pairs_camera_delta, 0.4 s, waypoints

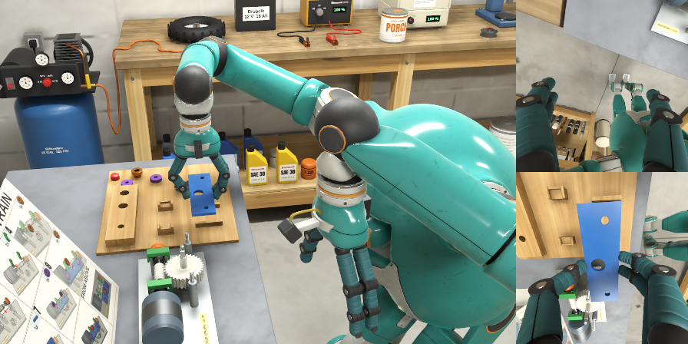R -119 39 1157, 1 86 51, 99 -9 13, 43, tips 0 -30 145, 12 30 147, -12 30 147. L 101 153 747, 1 86 51, -41 -46 78, 126, tips 0 75 145, 12 -74 147, -12 -74 147. Base. Camera 742, -1 -86 -51

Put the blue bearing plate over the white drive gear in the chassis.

R: position x=-15 y=+48 z=-136 rotation rx=+0.1 ry=-1.6 rz=-0.4 grip=-14 thumb thumb_x=+0 thumb_y=+17 thumb_z=-5 index index_x=+0 index_y=-14 index_z=-3 middle middle_x=+0 middle_y=-14 middle_z=-3 | L: position x=+0 y=+0 z=+0 | base forward=+0 left=+0 turn_left=+0.0
